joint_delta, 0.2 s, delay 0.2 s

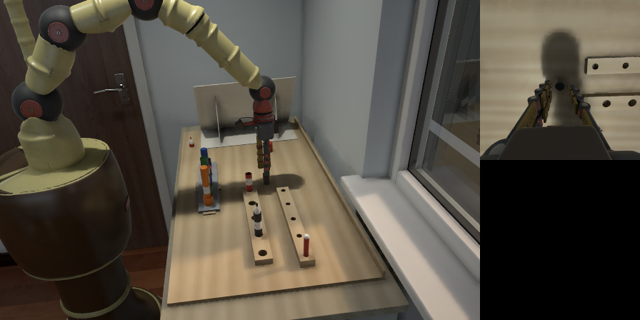R joints -4 33 32 74 0 41 4, 682 49 83, 0 0 -100, 0 -100 0, 38. Torso joints 274. Base. Camera 526 -1025 732, 6 87 -49, 99 -10 -7

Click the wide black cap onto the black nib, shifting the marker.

R499528511488504470498500 B500500500
